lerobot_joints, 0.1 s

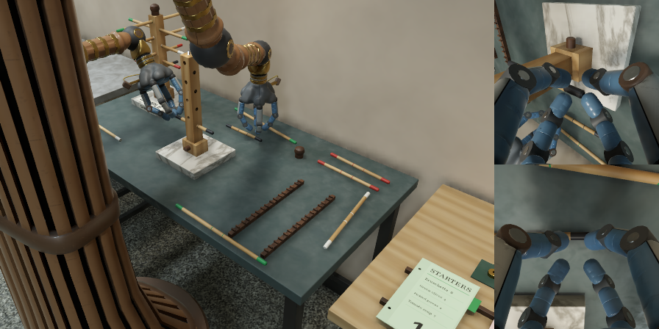R joints -12 27 -1 47 1 -74 157, 696 -104 820, 0 0 -100, -81 -58 0, 32, tips 0 -26 179, 26 0 179, 0 26 179, -26 0 179. L joints -70 -11 65 93 47 -91 -49, 478 108 911, -10 -61 -79, -61 67 -43, 25, tips 0 22 179, 22 0 179, 0 -22 179, -22 0 179. Torso joints 657. Camera -573 -857 1657, 70 44 -56, 53 -84 1
{"right_j1.pos": -12.0, "right_j2.pos": 27.3, "right_j3.pos": -0.9, "right_j4.pos": 47.1, "right_j5.pos": 0.5, "right_j6.pos": -74.4, "right_j7.pos": 157.1, "right_grip.pos": 17, "right_thumb_x.pos": 0.0, "right_thumb_y.pos": -25.9, "right_thumb_z.pos": 178.9, "right_index_x.pos": 26.0, "right_index_y.pos": 0.0, "right_index_z.pos": 179.1, "right_middle_x.pos": 0.1, "right_middle_y.pos": 26.1, "right_middle_z.pos": 178.9, "right_ring_x.pos": -26.1, "right_ring_y.pos": -0.2, "right_ring_z.pos": 178.9, "left_j1.pos": -70.5, "left_j2.pos": -10.5, "left_j3.pos": 64.6, "left_j4.pos": 92.5, "left_j5.pos": 47.3, "left_j6.pos": -90.6, "left_j7.pos": -49.1, "left_grip.pos": 13, "left_thumb_x.pos": 0.0, "left_thumb_y.pos": 22.3, "left_thumb_z.pos": 178.6, "left_index_x.pos": 21.9, "left_index_y.pos": -0.4, "left_index_z.pos": 178.5, "left_middle_x.pos": -0.1, "left_middle_y.pos": -22.3, "left_middle_z.pos": 179.0, "left_ring_x.pos": -22.0, "left_ring_y.pos": -0.1, "left_ring_z.pos": 178.7, "t1.pos": 656.8}

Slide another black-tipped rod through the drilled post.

{"right_j1.pos": -12.0, "right_j2.pos": 27.8, "right_j3.pos": -0.8, "right_j4.pos": 45.1, "right_j5.pos": 0.5, "right_j6.pos": -72.8, "right_j7.pos": 157.0, "right_grip.pos": 15, "right_thumb_x.pos": 0.0, "right_thumb_y.pos": -23.5, "right_thumb_z.pos": 177.5, "right_index_x.pos": 22.1, "right_index_y.pos": 0.0, "right_index_z.pos": 177.1, "right_middle_x.pos": 0.2, "right_middle_y.pos": 22.2, "right_middle_z.pos": 176.9, "right_ring_x.pos": -22.3, "right_ring_y.pos": -0.3, "right_ring_z.pos": 176.9, "left_j1.pos": -70.5, "left_j2.pos": -10.5, "left_j3.pos": 64.6, "left_j4.pos": 92.5, "left_j5.pos": 47.2, "left_j6.pos": -90.6, "left_j7.pos": -49.2, "left_grip.pos": 13, "left_thumb_x.pos": 0.0, "left_thumb_y.pos": 22.5, "left_thumb_z.pos": 179.0, "left_index_x.pos": 21.8, "left_index_y.pos": -0.4, "left_index_z.pos": 178.5, "left_middle_x.pos": -0.1, "left_middle_y.pos": -22.6, "left_middle_z.pos": 179.2, "left_ring_x.pos": -22.7, "left_ring_y.pos": -0.3, "left_ring_z.pos": 178.6, "t1.pos": 656.8}
